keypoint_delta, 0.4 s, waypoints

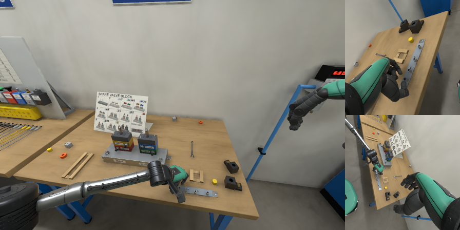R 301 156 190, 0 100 -1, -60 1 80, 62, tips 15 8 124, 21 85 125, 4 85 125, -13 85 122, -28 88 109. L 33 573 305, 0 100 -1, -73 0 -68, 11, tips 17 -28 106, 18 -66 107, 6 -43 74, -10 -40 66, -22 -39 59. Base. Camera 601, 0 52 85, 100 -1 0

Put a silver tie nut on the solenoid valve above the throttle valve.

R500500500502499496497499504t500500500i500500500m500500500r500500500 L500520500504499503496499498t500499501i500501501m500500501r500500501l500500501 B500500500
